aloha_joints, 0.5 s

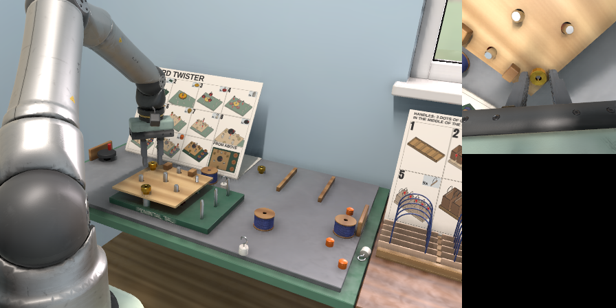R joints -44 50 -31 83 29 56 137, 591 248 89, 0 0 -100, -74 67 0, 29. Torso joints 480. Base. Camera -250 -387 539, 84 40 -38, 44 -89 5
[-0.763, 0.873, -0.544, 1.441, 0.503, 0.969, 2.393, 0.27, 0.480, 0.000, 0.000, 0.000]

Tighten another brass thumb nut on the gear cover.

[-0.650, 0.831, -0.355, 1.441, 0.325, 0.929, 1.680, 0.27, 0.480, 0.000, 0.000, 0.000]
